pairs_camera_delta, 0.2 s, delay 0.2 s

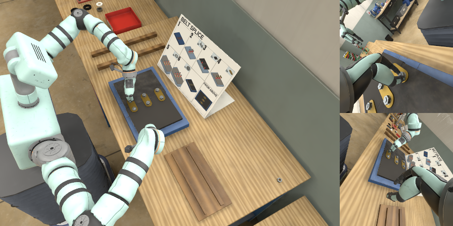R -75 104 998, 0 55 83, -3 -83 55, 17, tips 13 19 105, 13 60 106, 5 36 62. L -185 -63 1216, 0 55 83, -12 -83 55, 1, tips 16 -28 104, 14 -46 105, 6 -38 53. Base. Camera 1887, 0 -55 -83

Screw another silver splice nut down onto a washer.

R: position x=+0 y=+0 z=+0 grip=+1 thumb thumb_x=+0 thumb_y=+0 thumb_z=+0 index index_x=+1 index_y=+0 index_z=+0 middle middle_x=+0 middle_y=+0 middle_z=+0 | L: position x=-1 y=+1 z=+3 rotation rx=+0.1 ry=+0.0 rz=+0.1 grip=-1 thumb thumb_x=-1 thumb_y=+0 thumb_z=+0 index index_x=-1 index_y=-2 index_z=+0 middle middle_x=+0 middle_y=+0 middle_z=+2 | base forward=+0 left=+0 turn_left=+0.0
